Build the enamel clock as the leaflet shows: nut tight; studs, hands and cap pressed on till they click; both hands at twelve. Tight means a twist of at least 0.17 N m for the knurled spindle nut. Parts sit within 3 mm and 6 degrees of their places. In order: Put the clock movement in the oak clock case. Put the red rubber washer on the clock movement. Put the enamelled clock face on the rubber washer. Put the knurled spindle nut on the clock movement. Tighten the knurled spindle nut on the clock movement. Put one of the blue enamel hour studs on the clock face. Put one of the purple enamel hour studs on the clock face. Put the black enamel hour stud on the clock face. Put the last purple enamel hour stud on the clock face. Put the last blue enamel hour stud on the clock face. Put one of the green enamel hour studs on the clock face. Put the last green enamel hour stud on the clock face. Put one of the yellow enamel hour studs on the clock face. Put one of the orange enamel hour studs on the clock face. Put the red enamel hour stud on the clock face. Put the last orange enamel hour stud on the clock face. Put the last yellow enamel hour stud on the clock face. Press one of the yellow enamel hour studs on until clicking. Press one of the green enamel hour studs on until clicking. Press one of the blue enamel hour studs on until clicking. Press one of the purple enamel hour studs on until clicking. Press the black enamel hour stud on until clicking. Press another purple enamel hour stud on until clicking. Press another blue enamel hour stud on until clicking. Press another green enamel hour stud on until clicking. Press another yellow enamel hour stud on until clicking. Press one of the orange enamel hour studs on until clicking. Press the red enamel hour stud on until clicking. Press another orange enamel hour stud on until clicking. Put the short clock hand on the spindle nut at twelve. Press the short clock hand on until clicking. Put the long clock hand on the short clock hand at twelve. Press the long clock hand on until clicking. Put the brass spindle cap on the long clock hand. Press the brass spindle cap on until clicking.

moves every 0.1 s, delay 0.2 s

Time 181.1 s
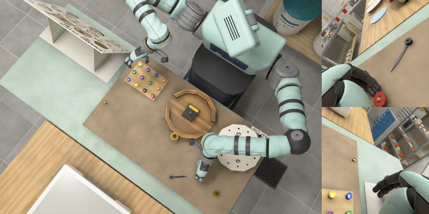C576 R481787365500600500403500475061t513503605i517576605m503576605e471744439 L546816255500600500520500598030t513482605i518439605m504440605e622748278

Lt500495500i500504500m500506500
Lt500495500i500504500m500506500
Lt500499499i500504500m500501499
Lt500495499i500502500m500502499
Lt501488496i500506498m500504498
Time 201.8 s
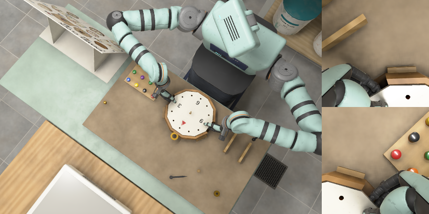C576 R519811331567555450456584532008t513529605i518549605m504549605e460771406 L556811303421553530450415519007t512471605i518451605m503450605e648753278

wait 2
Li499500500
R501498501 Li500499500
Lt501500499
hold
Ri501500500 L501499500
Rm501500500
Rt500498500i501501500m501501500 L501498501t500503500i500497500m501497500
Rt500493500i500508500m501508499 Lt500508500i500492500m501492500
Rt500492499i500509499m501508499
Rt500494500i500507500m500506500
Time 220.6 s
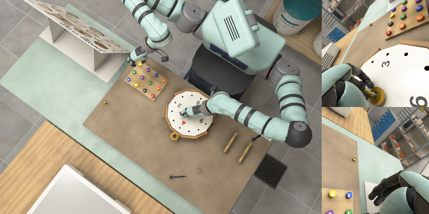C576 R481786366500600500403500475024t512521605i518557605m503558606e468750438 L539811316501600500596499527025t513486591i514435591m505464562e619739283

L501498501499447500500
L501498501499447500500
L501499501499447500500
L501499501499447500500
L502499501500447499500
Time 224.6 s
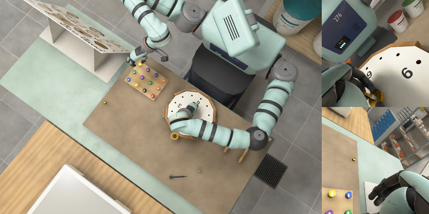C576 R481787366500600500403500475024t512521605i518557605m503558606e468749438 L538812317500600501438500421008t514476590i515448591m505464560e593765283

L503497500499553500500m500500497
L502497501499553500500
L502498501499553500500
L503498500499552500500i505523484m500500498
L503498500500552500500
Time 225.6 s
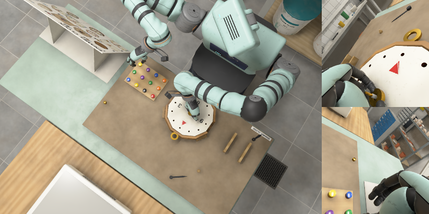C576 R481787366500600500403500475024t512521605i518557605m503558606e468749437 L539811317500600500454500589008t516476590i515447592m505463554e583736304

L501498500501552501500
L501498500501552501500
L501498500501552501500
L501498500501552500500
L501498500501552500500
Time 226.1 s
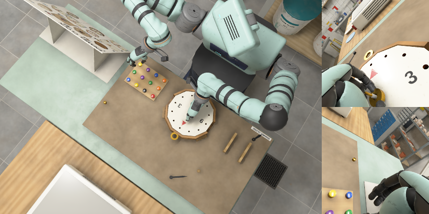C576 R481786366500600500403500475024t512521605i518557605m503558606e468750438 L538811316501600500549500587008t516476591i515447592m505463553e598731296

L500498500501552501500
L501499500501552501500
L502499500502550500500
L501498500502532501500
hold
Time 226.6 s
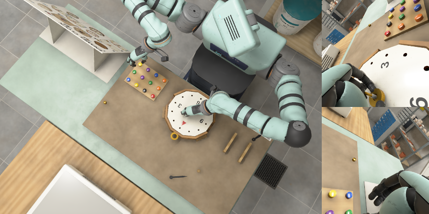C576 R481786366500600500403500475024t512521605i518557605m503558606e468750438 L538811316501600498600499506008t515476590i515447592m505463553e619739283

L501498500501502501500
hold
hold
hold
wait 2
L501497500
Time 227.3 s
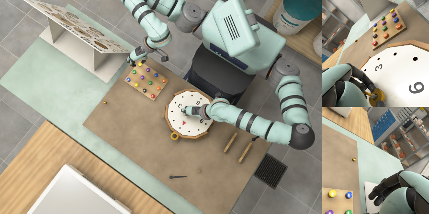C576 R481786366500600500403500475024t512521605i518557605m503558606e468750438 L538811316500600500599500487008t515476591i515447592m505463553e623741281

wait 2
Lt501482491i504519488
Lt500493497i501508497
Lt500501500i500501500
L501498501i500499500
Lt500502499i500499499
Lt500502500i501499499
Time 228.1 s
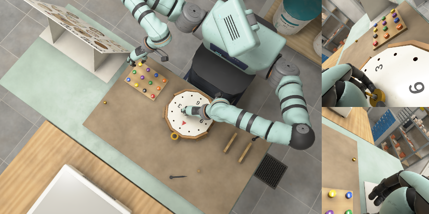C576 R481786366500600500403500475024t512521605i518557605m503558606e468750438 L538811316500600500599500487010t515477591i515446593m505463553e623741281

Lt499505499i500495499m500500501
Lt498511500i499489499m500501504
Lt498509500m500500505
Lt499504500i499495500m500500505
L501498500500497500500m500500505
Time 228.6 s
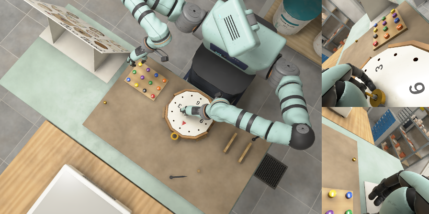C576 R481786366500600500403500475024t512521605i518557605m503558606e468750438 L538811316500600500599500487019t514483591i515440592m505463554e623741281

L503499500500480499500
L503499500500460499500m500500503
L502498501499450501500t500499500
L502498501499447501500m500500501
L502498501499447500500
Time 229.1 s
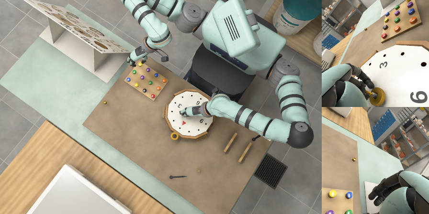C576 R481786366500600500403500475024t512521605i518557605m503558606e468750438 L539811316501600501598498517025t513487591i514435592m505463561e620738283

L501498501499447500500
L501498501499447500500
L502498501499447500500
L502498501499447500500
L502499501499448499500
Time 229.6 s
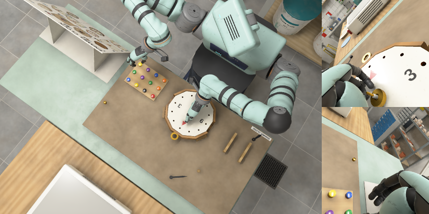C576 R481787366500600500403500475024t512521605i518557605m503558606e468750438 L539811316500600501529499596025t513486591i514435592m505463562e595732298

L501500502499448499500
L501500502500448500500
L502499501500448500500
L502499500500448500500
L501499500500448500500
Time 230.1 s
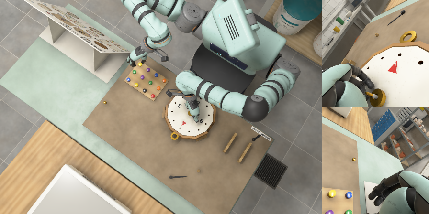C576 R481787366500600500403500475024t512521605i518557605m503558606e468750437 L539811317500600501443499582025t513486591i514435592m505463562e583736304

L501499500500449500500
L501499500500449500500
L502499500500448500500e510531474
L502499500500448500500
L502499500500448500500
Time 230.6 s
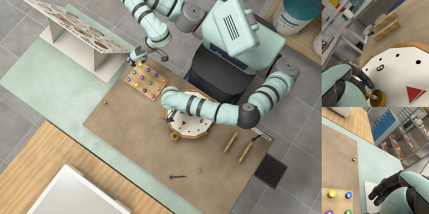C576 R481787366500600500403500475024t512521605i518557605m503558606e468750438 L538811317500600500400500497025t513486591i514435592m505463562e581747298

L501500500500448500500
L501499500500449501500
L501499500500448501500
L502498500501450501500
L502498500501468501500
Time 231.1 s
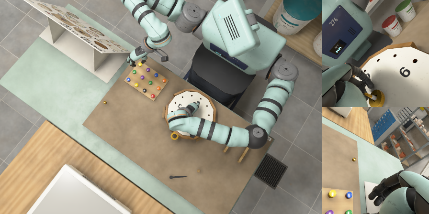C576 R481787366500600500403500475024t512521605i518557605m503558606e468749438 L538811317500600499448499415025t513486591i514435592m505463562e594764283

L501498501501488501500
L500499501
hold
hold
hold
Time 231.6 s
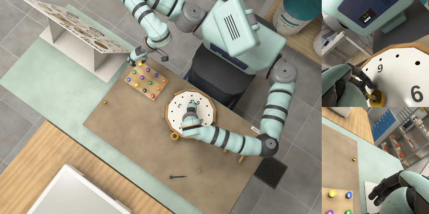C576 R481786366500600500403500475024t512521605i518557605m503558606e468749438 L538811317500600500495500400025t513486591i514435592m505463562e604771277

hold
L502499500
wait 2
Lt500499500i500503500
Lt500496500i500505500
Li500505500
Lt501496500i501505500
Li501505500
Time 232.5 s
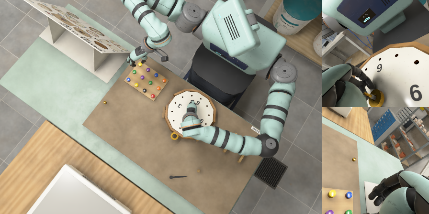C576 R481786366500600500403500475024t512521605i518557605m503558606e468749438 L538811316500600500494500400022t513485591i514437592m505463562e604771277

Li501505500
Lt500497500i500505500
Lt500497500i500503500
Lt500496500i500500499
Lt500496499
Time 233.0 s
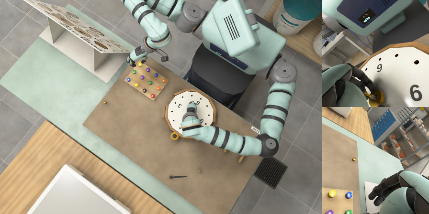C576 R481786366500600500403500475024t512521605i518557605m503558606e468749438 L538811316500600500494500400014t514481591i515444592m505463562e604771277

Lt500496499
Lt500499499i500504499
Lt501492496i502512495m500500498
Lt502484492i504518490m500500497
L502499501500502500500
L502499500500520500500t502486494i503515492m500500497
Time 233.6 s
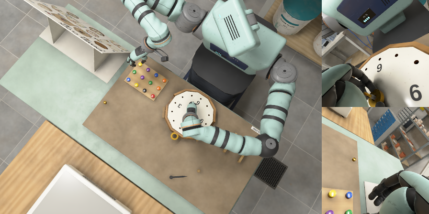C576 R481787366500600500403500475024t512521605i518557605m503558606e468749438 L538811316500600500494500400010t514477590i514445591m505463562e604771277

L501499500500541500500t501485493i503516491
L501499501500550500500t502483492i504518490m500500497
L502499501500552501500t502481490i502520488
L503499501500552501500t503479488i500521486m500500497
L503499501499552500500
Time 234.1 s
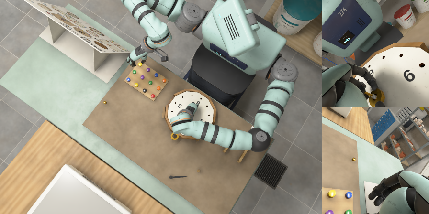C576 R481787366500600500403500475024t512521605i518557605m503558606e468749438 L538811317500600501438501421009t514476590i518445592m505463557e590761286

L502499501499553500500m500500498
L502499501500553500500m500500498
L502499501500553501500
L503499500499553501500
L503499500499553500500m500499498
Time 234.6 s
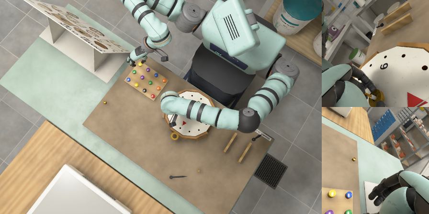C576 R481787366500600500403500475024t512521605i518557605m503558606e468749438 L538811317500600501400500499009t516476590i515445592m505463555e581747298

L502499500500552500500
L502499500500553500500
L502498499500553500500
L502499499500553500500e521491488
L502499499501553500500
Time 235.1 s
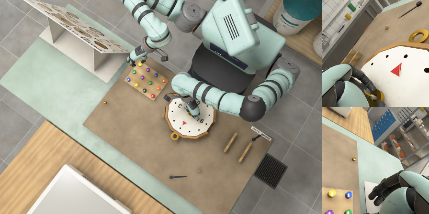C576 R481787366500600500403500475024t512521605i518557605m503558606e468749437 L539811317500600500453500588010t516476591i515446592m505462552e585733304

L502499499501553500500
L502499499500552501500
L502499499501552501500
L502499499501553500500
L502499499501553500500
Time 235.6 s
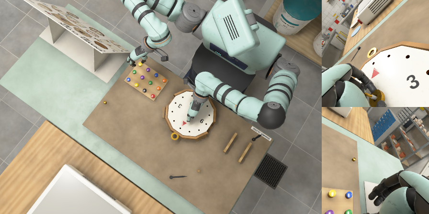C576 R481786366500600500403500475024t512521605i518557605m503558606e468750437 L538811316501600499540500592010t516477591i515446592m505462552e598731296

L502500500501553501500
L502500500501553501500
L502500500501550500500
L501499500502532501500
L501499499502512502500
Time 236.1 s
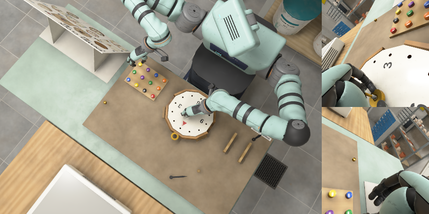C576 R481786366500600500403500475024t512521605i518557605m503558606e468750438 L538811316501600499599499516010t517476591i515446592m505462552e619739283

hold
L501499500
Lt499481491i504518489
Lt499493497i501508497
Lt500501500i500499500
hold
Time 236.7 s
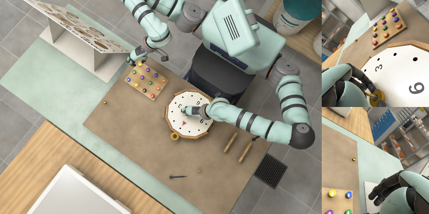C576 R481786366500600500403500475024t512521605i518557605m503558606e468750438 L538811316501600499599499487010t517477591i515446592m505462552e623741281

Lt500502500i500498500
Lt499503500i499498500
Lt498506500i499495500m500500501
Lt497509500i499491499m500501505
Lt497506499m500502506
Lm500501506
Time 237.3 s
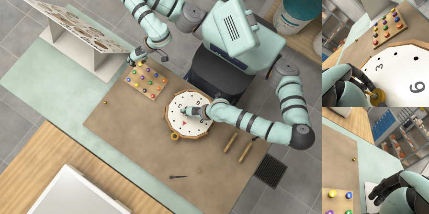C576 R481786366500600500403500475024t512521605i518557605m503558606e468750438 L538811316500600500599500488016t517480591i514442592m505462552e623741281

L502499500500498500500m500500505
L503499500500480499500m500500504
L504499500500460500500m500500503
L502498501499450501500
L501498501499448501500i500500501
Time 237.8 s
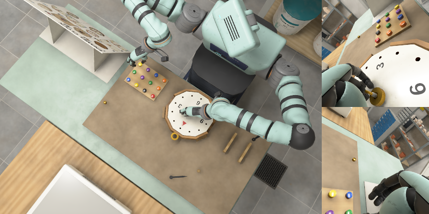C576 R481786366500600500403500475024t512521605i518557605m503558606e468750438 L539811315501600500600498509024t514486590i513435591m505464561e620739283

L501498501499447500500
L501499501499447500500e454485529
L502499502499447500500
L502499502499447500500
L502499501499447500500
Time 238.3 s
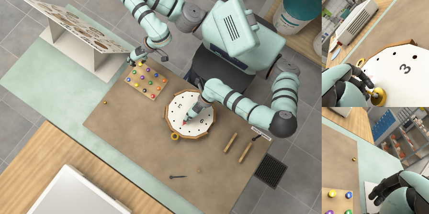C576 R481787366500600500403500475024t512521605i518557605m503558606e468750438 L539811316500600501557499582024t514486590i513435592m505464562e603732292

L502498501499447499500
L502498501500448499500
L501499501500448500500
L501499501500448500500
L502498501500449500500
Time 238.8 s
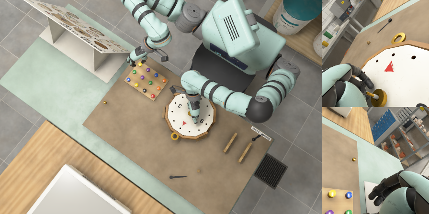C576 R481787366500600500403500475024t512521605i518557605m503558606e468750437 L539811316500600501451499587025t514486590i513435592m505464562e584735304

L501498501500449500500e492524490
L501499501500448500500
L501500501500448500500
L500499500500449500500
L501499500500449500500
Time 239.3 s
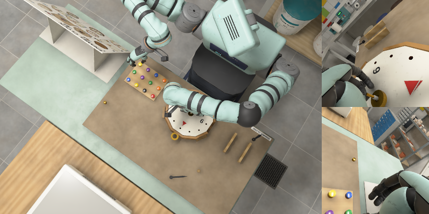C576 R481786366500600500403500475024t512521605i518557605m503558606e468750438 L539811317499600500400499506025t514486590i513435592m505464562e581747298

L502500500500448500500
L501500499500448500500
L501500499500448501500
L502500500500448501500
L502499500501451501500
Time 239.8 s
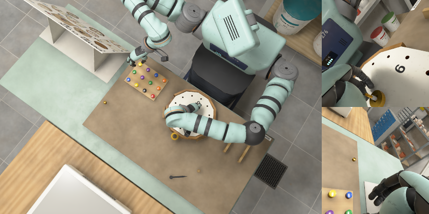C576 R481786366500600500403500475024t512521605i518557605m503558606e468750438 L538811316500600499440500420025t514486590i513435592m505464562e594764283

L501498500501468501500
L501498501501488501500
hold
L501499500500500501500m500499500
hold
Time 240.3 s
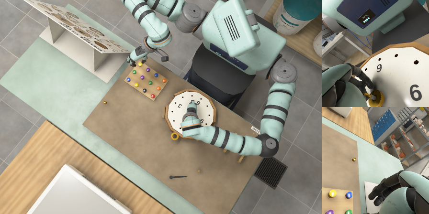C576 R481786366500600500403500475024t512521605i518557605m503558606e468750438 L538811316500600500494500400025t514486590i513435592m505464563e604771277

Lt500499501i500503500
Lt500497501i500505500
Li500505500m500501500
Lt500497500i500505500
Lt501497500i501505500
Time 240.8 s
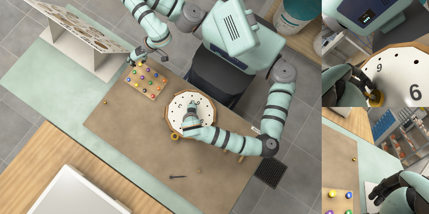C576 R481786366500600500403500475024t512521605i518557605m503558606e468750438 L538811316500600500494500400023t513486591i513437592m505463563e605771277

Li501505500
Lt501497500i501505500
Lt500496500i500501500
hold
Lt500496499
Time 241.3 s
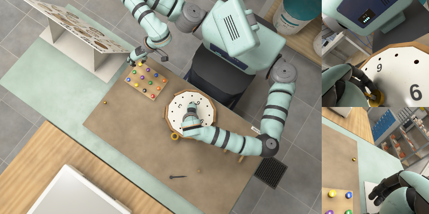C576 R481786366500600500403500475024t512521605i518557605m503558606e468750438 L538811316500600500494500400015t514481591i515444592m505464563e605771277

Lt500496499
hold
Li501505498
Lt501490495i503514493m500500498
Lt502481490i504521487m500500497
Lt502479489i504521487
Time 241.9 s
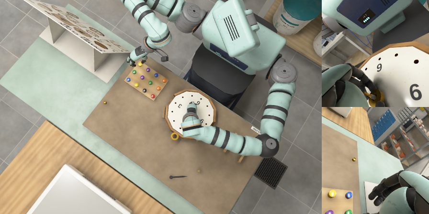C576 R481787366500600500403500475024t512521605i518557605m503558606e468750438 L538811316500600500494500400010t514476591i515444592m505464563e605771277

L502499501500502500500t502480490i503520488m500500497
L502499501500520500500t502485493i502516492m500500497
L501499502500541500500t502484492i503517491
L501500502500550500500t503481490i504519489m500500497
L501499502500552500500t503479488i505521487
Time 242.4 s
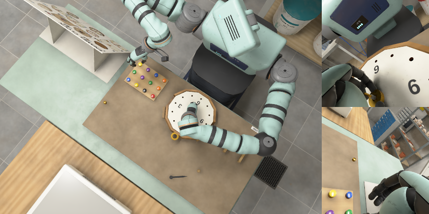C576 R481786366500600500403500475024t512521605i518557605m503558606e468750438 L538811316500600500473500404009t514476591i515445592m505463558e602769278

L502499502500553500500t502477487i505522485m500500497
L503499502499553500500t502477487
L503499502499552500500m500500498
L503499501500552500500m500499498
L503498501500553500500
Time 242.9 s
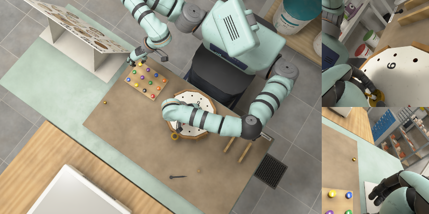C576 R481787366500600500403500475024t512521605i518557605m503558606e468750438 L539811317499600500405499469009t516476591i515446592m505463555e584754292

L503498501499553500500
L503499500499553500500
L503499500499553500500
L503499500499553500500
L503499500500552500500
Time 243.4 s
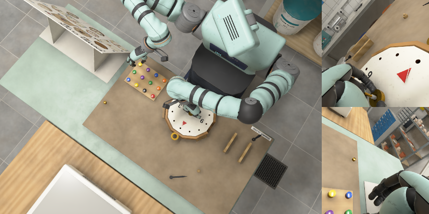C576 R481787366500600500403500475024t512521605i518557605m503558606e468750438 L539811317500600500423499563010t516476591i515446592m505463553e581739303

L503499500500552500500e520491489
L503499499500553500500
L503499499500553500500
L503499499500553500500
L503499499500553500500
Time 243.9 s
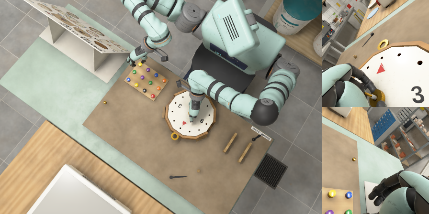C576 R481787366500600500403500475024t512521605i518557605m503558606e468750437 L539811316500600500511500599010t516477591i515446592m505463553e591732300

L503499500500552500500
L503499500501552500500
L502499500501553500500
L503500499501553501500
L503500499501550501500
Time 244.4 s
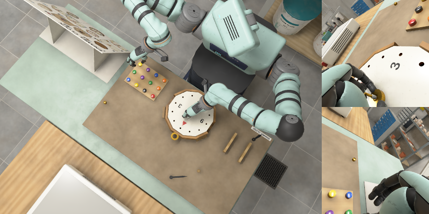C576 R481787366500600500403500475024t512521605i518557605m503558606e468750438 L539811316502600499593499536010t516476591i515446592m505463553e616737285

L502500499501532501500
L502499499501512501500
Lt500477485
hold
Lt500481490i504519489
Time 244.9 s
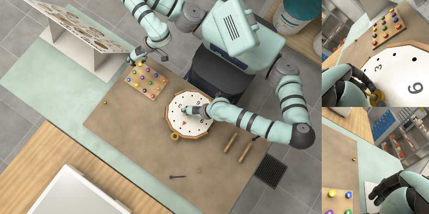C576 R481786366500600500403500475024t512521605i518557605m503558606e468750438 L539811316501600499599499487009t516476591i515445592m505463553e623741281

Lt500492497i501508497
Lt500501500i501500500
Lt500502500i500499500
Lt500503500i500498500
Lt500503500i500498499
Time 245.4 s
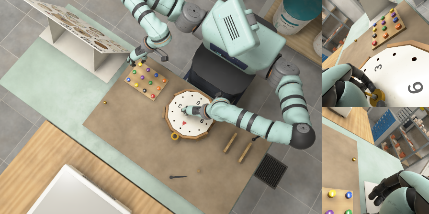C576 R481786366500600500403500475024t512521605i518557605m503558606e468750438 L539811316501600499599499487011t516477591i515444592m505463553e623741281

Lt499505500i499495499m500500501
Lt498508500i498491499m500501505
Lm500500505
Lt498504499i499496500m500500505
L501499500500498501500m500500505
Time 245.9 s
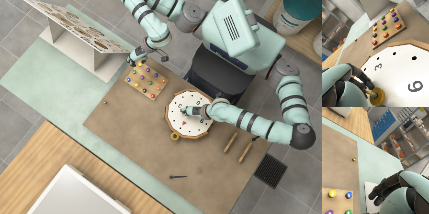C576 R481786366500600500403500475024t512521605i518557605m503558606e468750438 L539811316501600500599499487023t515485591i513435591m505463557e623741281

L502499500500480500500
L503498501500460499500
L502498502500450500500m500500501
L501498501499447501500i500501500
L501498501499447501500
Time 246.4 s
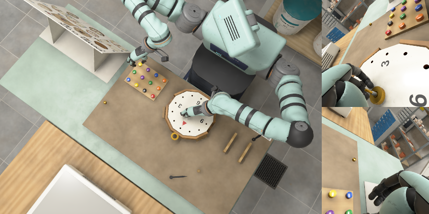C576 R481786366500600500403500475024t512521605i518557605m503558606e468750438 L540811316501600501596498527025t513486590i513434591m505463562e620739283

L501498501499447500500e455485528
L502498501499447500500
L502498501499447500500
L502499501499447499500
L502499501499448499500
